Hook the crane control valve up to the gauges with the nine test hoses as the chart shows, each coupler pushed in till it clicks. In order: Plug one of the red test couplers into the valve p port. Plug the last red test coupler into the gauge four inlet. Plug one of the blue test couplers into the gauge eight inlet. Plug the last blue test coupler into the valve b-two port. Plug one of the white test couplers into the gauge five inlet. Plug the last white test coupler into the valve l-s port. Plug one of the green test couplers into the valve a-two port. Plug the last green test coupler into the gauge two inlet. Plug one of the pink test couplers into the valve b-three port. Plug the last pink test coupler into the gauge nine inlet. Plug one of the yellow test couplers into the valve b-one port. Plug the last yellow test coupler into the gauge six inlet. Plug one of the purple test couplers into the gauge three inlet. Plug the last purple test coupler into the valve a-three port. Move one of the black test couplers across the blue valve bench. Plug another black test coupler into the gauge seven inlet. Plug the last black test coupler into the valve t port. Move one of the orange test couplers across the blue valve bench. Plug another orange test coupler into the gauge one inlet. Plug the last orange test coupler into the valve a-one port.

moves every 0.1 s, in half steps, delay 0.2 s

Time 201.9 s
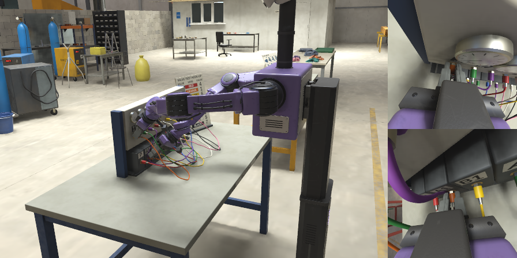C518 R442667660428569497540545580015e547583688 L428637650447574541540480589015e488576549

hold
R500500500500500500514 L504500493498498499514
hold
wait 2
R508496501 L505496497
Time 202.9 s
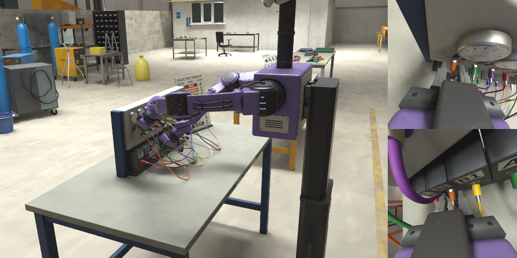C518 R444665660428569497540545580029e548582690 L430635648447575540539480590029e488575547

R572390538505502497500e552402567 L556464463498500499500
R559378544508500494500e550380546 L550486470496500501500
R553376551511500491500e553372530 L546498475494498500500
R559382559512500489519 L549498484492498498519
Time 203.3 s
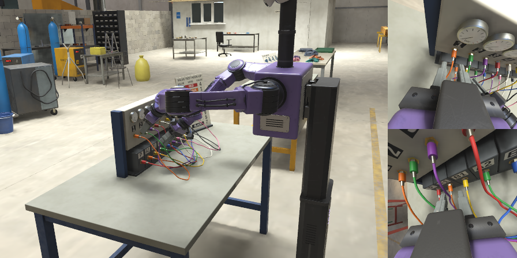C518 R458648666429570499541543581029e556569704 L440627641447575540540481590029e488570537

R572394571514500483500 L555490492489498494500
R587414583514500477500 L566486504487498489500
R598436595513502473500e586402507 L572480517483496486500
R606456601512502468500e592430513 L574478524481494481500
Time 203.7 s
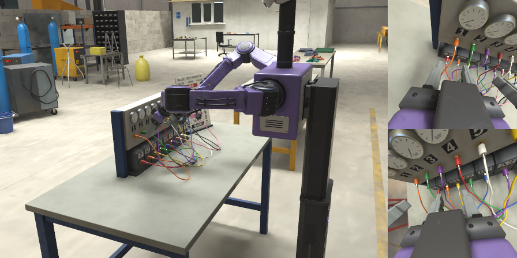C518 R469628677434575504543533584048e568547709 L449626638448578535538485591048e489567535

R609468606512504464500e594454520 L574474530481494479500
R608472608510504463500 L576472533481492479500
R609474606510506461500 L576474531481492479500
R607476604510506463500 L576476531481492479500
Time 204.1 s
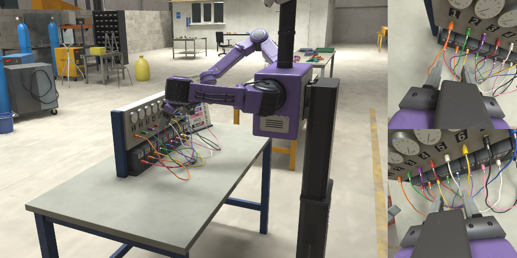C518 R487620695449585511549518585048e585532712 L463623643456586524534491594048e489561543

R604478601510506463500 L572476530484494478500
R588482587508506469500 L562480524485494481500
R566486568506504475500 L547484517488494486500
R541492543504504482500 L528492511492496491500
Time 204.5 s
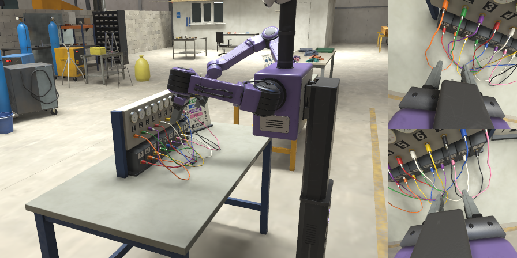C518 R506616714469593518554502584048e600530715 L476618648466593513529497596048e490556554

R520496521 L513496504
hold
hold
hold
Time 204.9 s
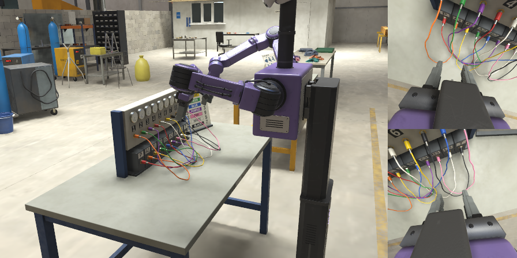C518 R513614721478596520556496583048e605529715 L481617650471595507526500596048e492554560

hold
hold
hold
hold
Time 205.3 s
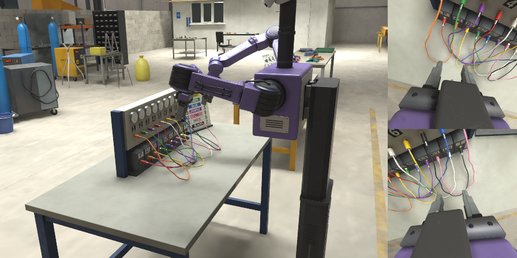C518 R513614721478596520556495583048e605529715 L481617650471595508526500596048e492554560

hold
hold
hold
hold
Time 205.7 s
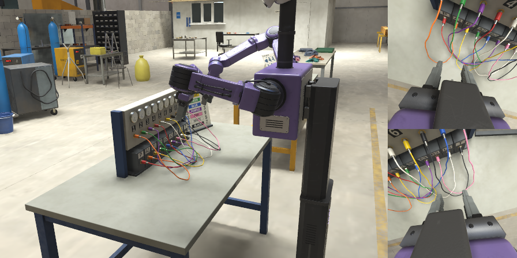C518 R513614721478596520556495583048e605529715 L481617650471595508526500596048e492554560

hold
hold
hold
hold
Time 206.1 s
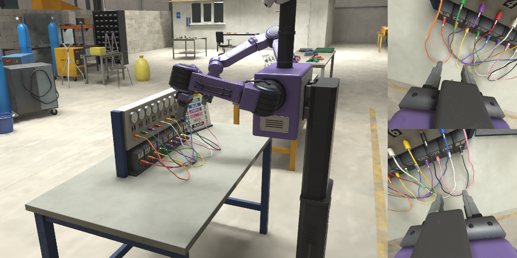C518 R513614721478596520556495583048e605529715 L481617650471595508526500596048e492554560

done
